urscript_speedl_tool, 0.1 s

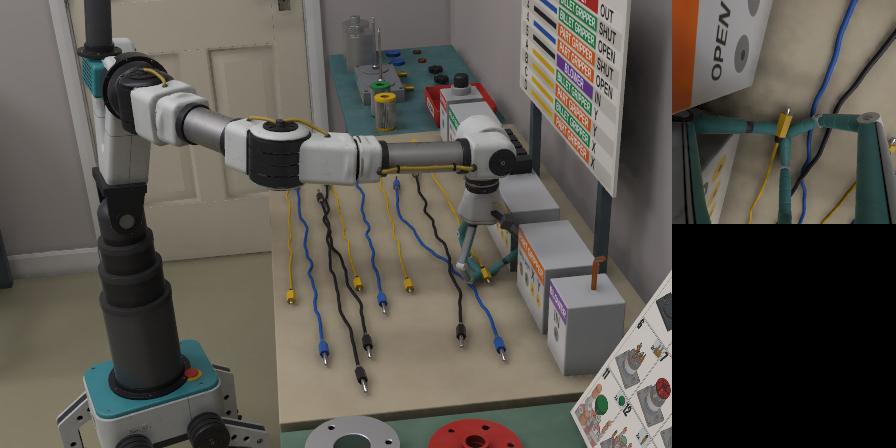R 214 898 1501, 0 100 0, -99 0 11, 7, tips 0 -13 165, 6 6 165, -6 5 165. Base. Camera 877, -3 45 89, 100 6 0

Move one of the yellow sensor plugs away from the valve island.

speedl(in_tool([0.000, 0.000, 0.000, 0.00, 0.00, 0.00]), a=5)
rq_move(243)
set_thumb([0.000, -0.011, 0.000])
set_index([0.013, 0.003, 0.006])
set_middle([-0.014, 0.002, 0.005])
set_base([0.000, 0.000, 0.00])
